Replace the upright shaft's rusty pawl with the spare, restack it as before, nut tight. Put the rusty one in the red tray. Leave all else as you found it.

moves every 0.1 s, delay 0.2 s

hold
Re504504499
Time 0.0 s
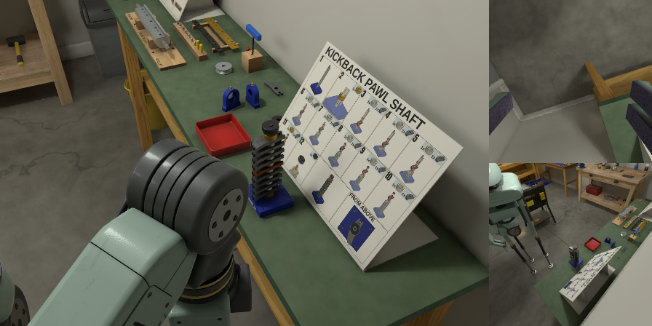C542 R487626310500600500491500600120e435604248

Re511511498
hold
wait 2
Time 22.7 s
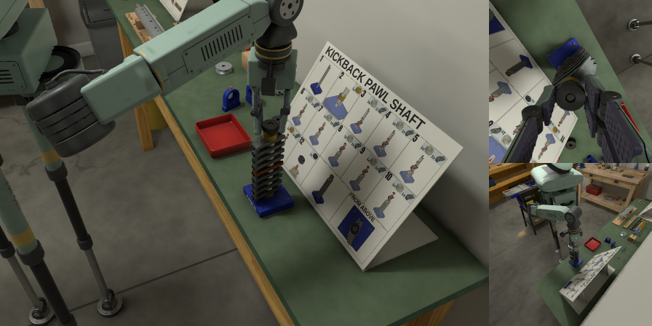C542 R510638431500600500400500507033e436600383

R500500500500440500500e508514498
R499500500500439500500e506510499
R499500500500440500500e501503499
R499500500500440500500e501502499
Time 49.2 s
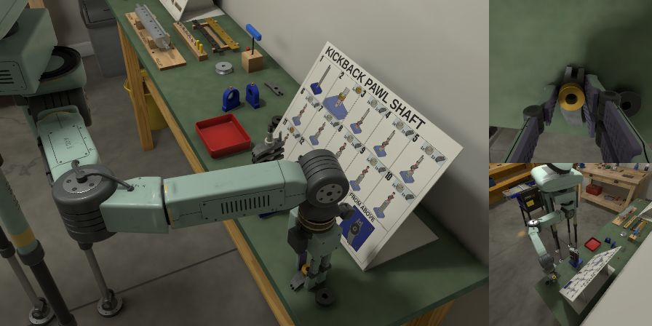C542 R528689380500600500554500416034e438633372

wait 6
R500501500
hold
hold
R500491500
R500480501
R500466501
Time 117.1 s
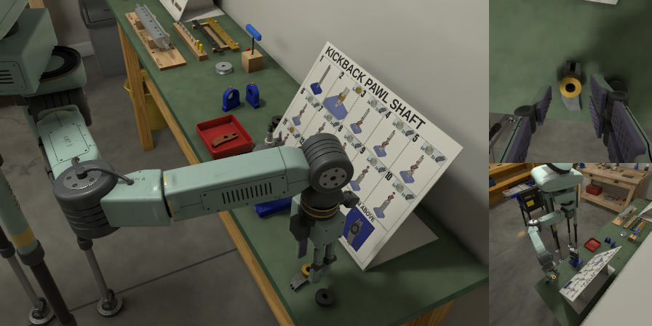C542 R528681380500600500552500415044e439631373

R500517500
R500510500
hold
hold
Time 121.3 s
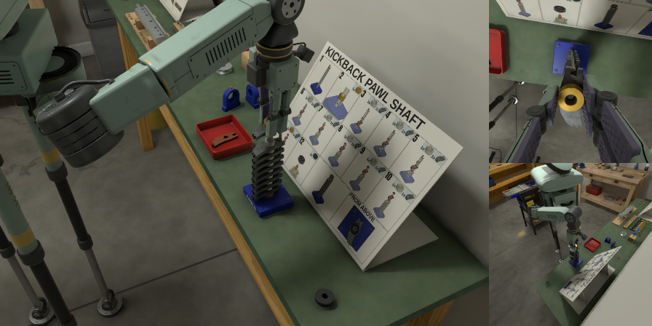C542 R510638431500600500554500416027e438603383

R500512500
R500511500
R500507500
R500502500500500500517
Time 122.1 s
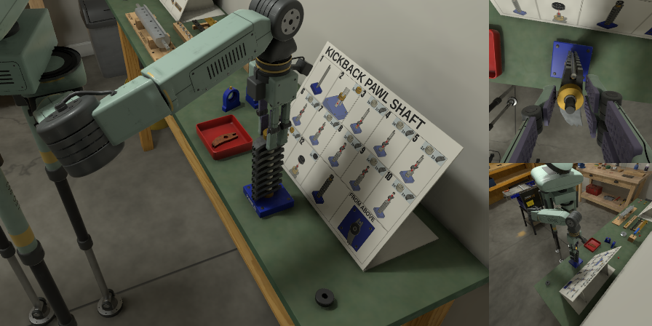C542 R510645431500600500554500416037e438607381

hold
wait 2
R500490500
R500480500
R501472498
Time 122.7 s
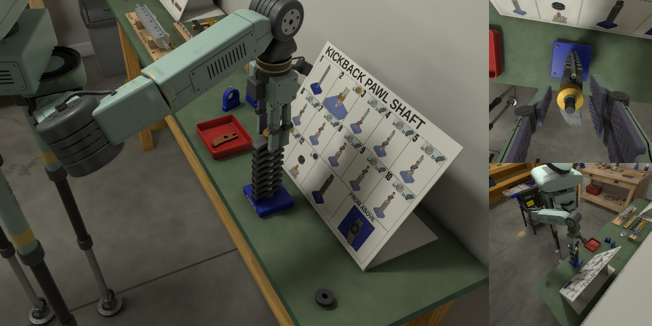C542 R510644431500600500554500416044e438607381

R502471494
R506479484
R510491471
R514498459
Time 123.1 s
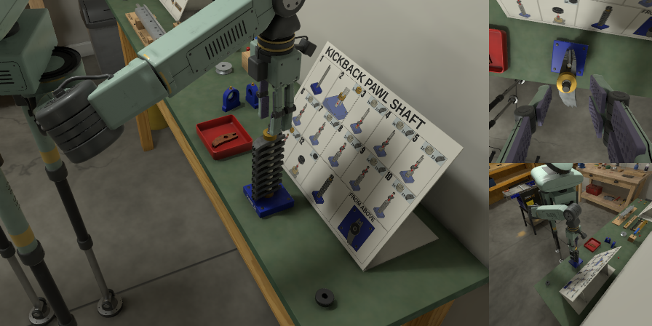C542 R511632429500600500555500416044e438602384

R517501453
R518504451
R518508450
R518517452
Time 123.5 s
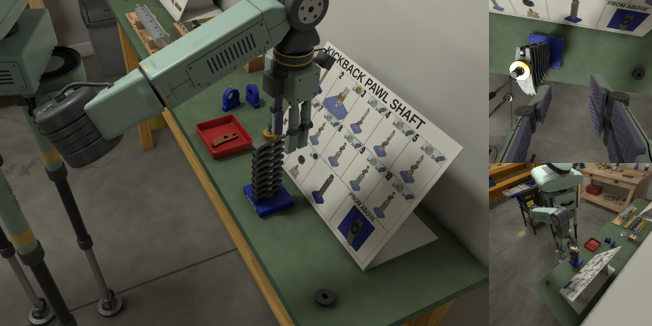C542 R517631411499600501554501416044e438604383

R517526456499501499500
R515533460
R513538462
R513540464
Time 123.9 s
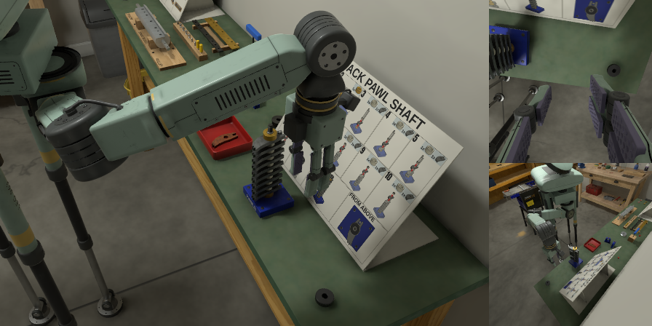C542 R525640391500600501554501416044e440609381

R513541465
R513541467
R512542470
R510545476
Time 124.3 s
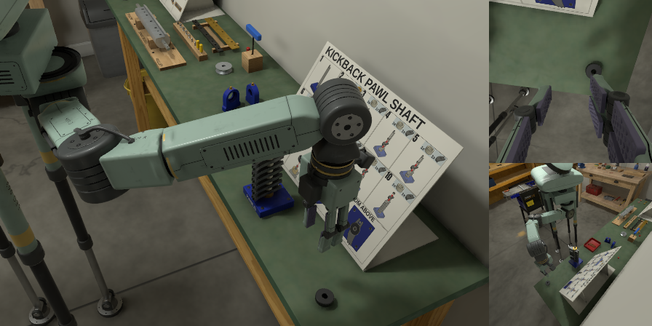C542 R530657376499600501554501416044e442618378

R507544484
R504537492
R501525497
R500512499
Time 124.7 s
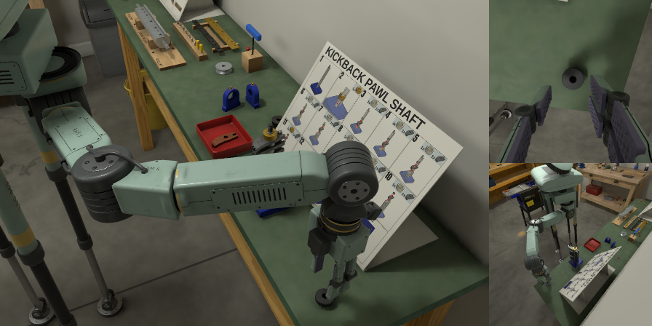C542 R534675367499600500554501416044e445627377

hold
hold
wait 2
R500508500
R500517500
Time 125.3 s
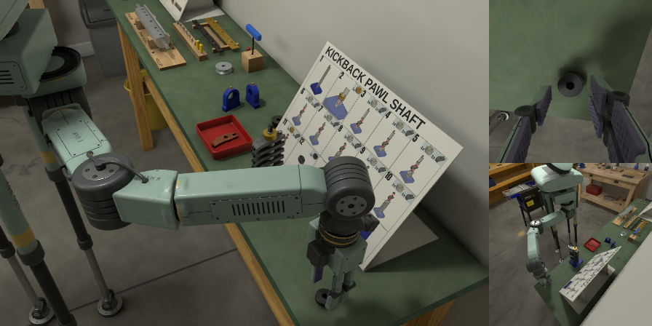C542 R534680366500600500554500416044e445630376

R500520500
R500517500
R500510500
hold
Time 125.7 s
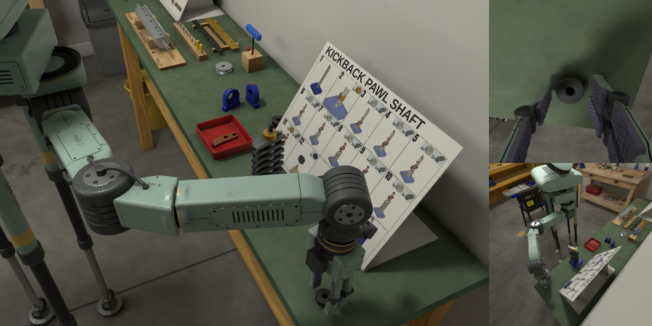C542 R534686366500600500554500416044e444633376

hold
R500500500500500500486
hold
hold
hold
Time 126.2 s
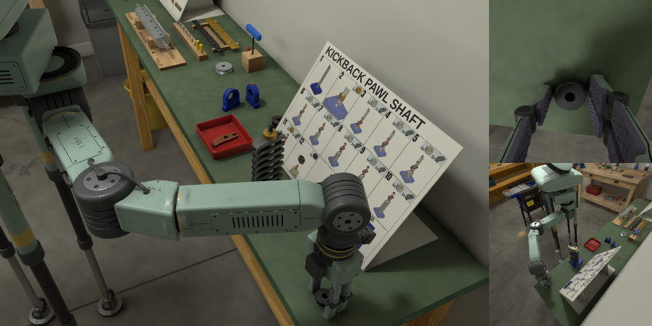C542 R534688366500600500554500416043e444634375

hold
hold
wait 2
R500490500
R500479500
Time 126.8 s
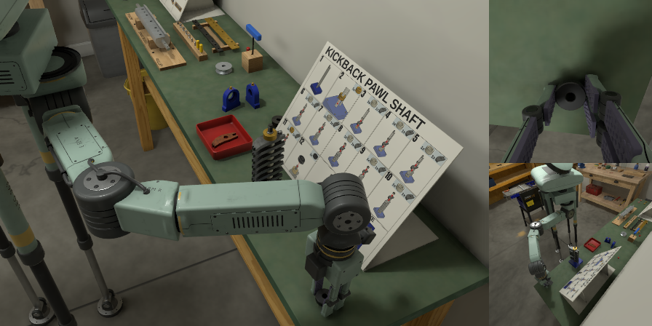C542 R534688366500600500554500416032e444634375

R500466502
R499459503
R498460506500495500500
R497467508500489500500
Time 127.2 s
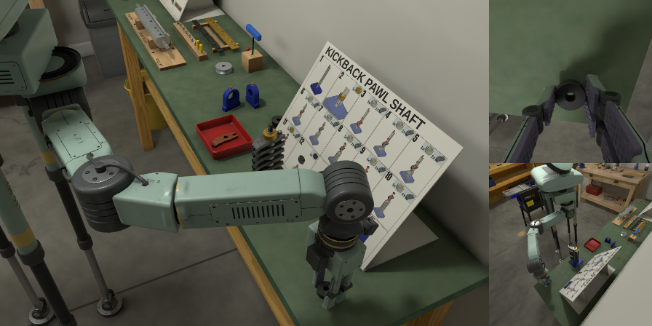C542 R534680366500600500554500416032e444630376

R496475509500479500500
R496479510500471500500
R495481512500467500500
R495482514500467501500
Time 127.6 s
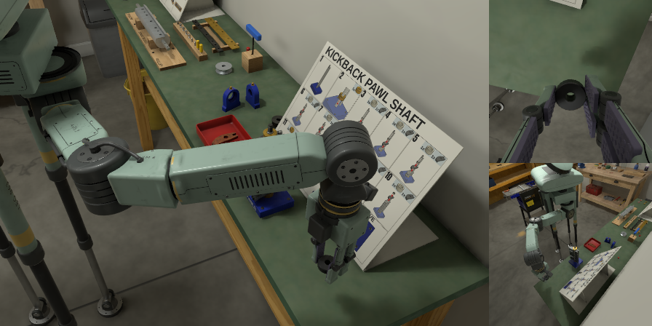C542 R533665370500600500567500426032e444623378

R495482515500466501500
R495482516500466500500
R494482515500467500500
R494482515500467500500
